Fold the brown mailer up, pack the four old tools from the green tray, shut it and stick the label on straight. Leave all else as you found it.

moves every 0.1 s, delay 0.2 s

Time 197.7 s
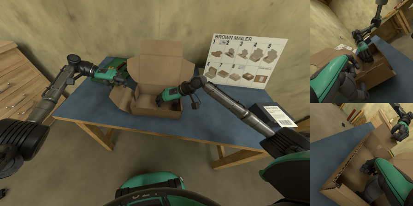C551 R515614338498598518400497505059t508511623i520583625m504586625r488588621l473588609e595576270 L456589347546589496412547507025t516481606i516423607m506457574r490460566l478461560e409567273 E491543

L550495498t500501500e514508503
L549504498t500502500e516509502
L546515498
L525515500
L491507504
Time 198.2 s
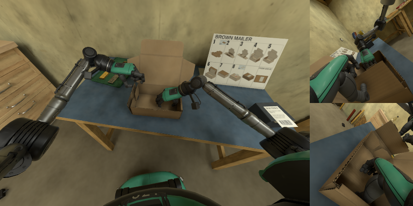C551 R515614338498598518400497505059t508510623i520583625m504586625r488588621l473588609e595576270 L479582344547588496412547507027t516482606i516423607m506457574r490460566l478461560e414570274 E491543

L463497507
L452494508
L451493509t500502500i500499500
L452493509t500501500
L453495508t499505506i499495506
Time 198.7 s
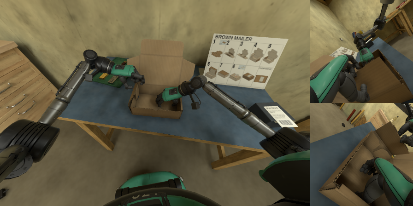C551 R515614338498598518400497505059t508510623i520583625m504586625r488588621l473588609e595576270 L474584344547588497412547507028t516483607i516423607m506456574r490460566l478461560e413570273 E491543

L452496508t499506507i499494508
L452500507499499500500i499496506
L451504507499498500500t500504506i500496506
L451510505499496500500
L451512503499494499500e485491494
